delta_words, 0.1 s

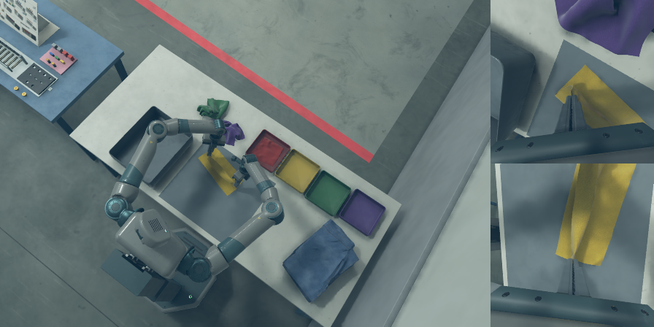R 54 2119 634, -24 94 -23, 65 33 68, 2. L -113 2113 826, -23 95 -23, 97 24 -1, 2. Base. Camera 2976, 5 94 34, 100 -5 0

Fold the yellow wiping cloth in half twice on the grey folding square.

R right 6 down 14 away 8 tipnear 2 cw 2 tipleft 2 close 2 L right 11 down 16 away 14 tipnear 2 cw 1 tipleft 2 close 2 B500500500
